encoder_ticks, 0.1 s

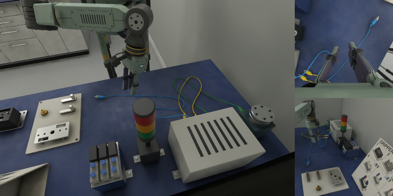R joints 64 113 -72 124 -73 100 133, 611 -31 970, 10 -24 -96, -94 -34 -1, 27. Torso joints 618. Base. Camera 1018 -46 1394, -62 12 -77, 24 97 -4
2780,3332,1223,3463,1214,3191,3556,27,618,0,0,2048

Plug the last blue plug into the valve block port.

2877,3332,1224,3498,1241,3199,3675,27,617,0,0,2048
